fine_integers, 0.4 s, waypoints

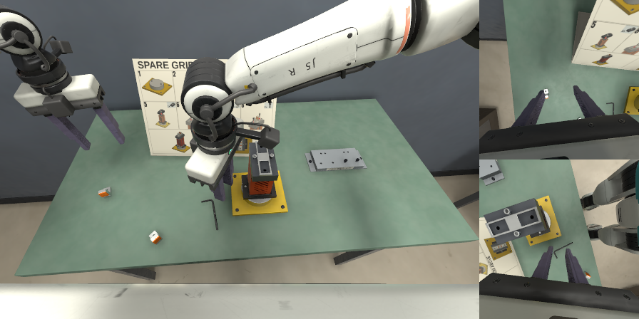R 356 37 948, 0 -1 -100, -92 38 0, 32. L 480 353 970, 1 0 -100, 25 -97 0, 74. Base. Head 0 54. Camera 143 0 1359, 58 0 -81, 0 -100 0
35649,3684,94830,17447,-26076,109,3177,48003,35276,96962,-31170,-3896,-114,7368,0,0,0,10,9490

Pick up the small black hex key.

34189,5397,90643,9689,-29882,87,2777,48032,35234,96996,-31172,-3896,-116,7368,7,9,5,21,9473
